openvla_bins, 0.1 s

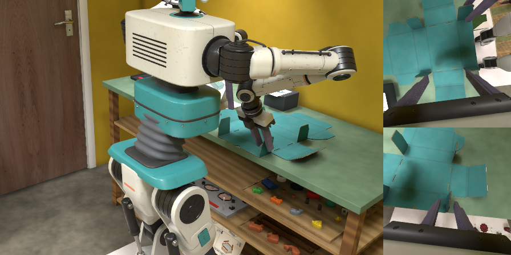R 263 62 1575, 33 70 63, 64 33 -70, 42. L 206 -103 1767, 11 93 34, -77 30 -57, 118. Base. Camera 722, 4 -92 -40

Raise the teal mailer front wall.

128 128 128 128 128 128 4 128 128 128 128 128 128 234 128 128 128
